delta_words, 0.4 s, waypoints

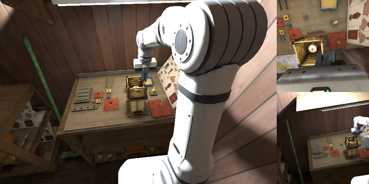R 33 442 521, 0 100 0, 99 0 12, 3. Head -6 46. Camera 722, 0 72 69, 100 0 0

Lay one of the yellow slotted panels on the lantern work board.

R up 8 away 1 open 1 E500500
